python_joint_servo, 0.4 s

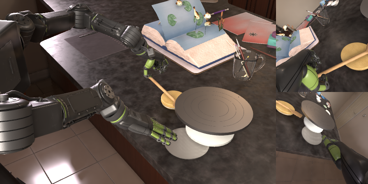R joints 109 24 -118 106 -117 49 -106, 506 -20 104, 1 0 -100, 92 39 1, 28, tips 55 104 74, 26 141 100, 4 153 102, -18 147 95, -39 121 88. L joints 60 69 -64 107 43 -84 82, 494 419 67, 0 -1 -100, -72 -70 1, 20, tips 17 -23 107, 17 -72 108, 6 -43 74, -10 -40 66, -21 -39 60. Torso joints 474. Camera 644 -732 794, -16 81 -57, 98 18 -1
right.servo_j([1.907, 0.423, -2.057, 1.859, -2.048, 0.860, -1.851])
right.gripper.move(0.028)
right.move_thumb(0.055, 0.104, 0.074)
right.move_index(0.026, 0.141, 0.100)
right.move_middle(0.004, 0.153, 0.102)
right.move_ring(-0.018, 0.147, 0.095)
right.move_little(-0.039, 0.121, 0.088)
left.servo_j([1.046, 1.213, -1.121, 1.871, 0.755, -1.464, 1.423])
left.gripper.move(0.020)
left.move_thumb(0.017, -0.023, 0.107)
left.move_index(0.017, -0.072, 0.108)
left.move_middle(0.006, -0.043, 0.074)
left.move_ring(-0.010, -0.040, 0.066)
left.move_little(-0.021, -0.039, 0.060)
torso.move(0.474)

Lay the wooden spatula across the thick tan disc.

right.servo_j([1.907, 0.423, -2.058, 1.857, -2.048, 0.859, -1.852])
right.move_index(0.026, 0.143, 0.097)
right.move_middle(0.004, 0.153, 0.103)
right.move_little(-0.040, 0.122, 0.085)
left.servo_j([1.108, 1.354, -1.038, 1.989, 0.906, -1.471, 1.254])
left.move_index(0.017, -0.071, 0.108)
left.move_little(-0.021, -0.039, 0.059)
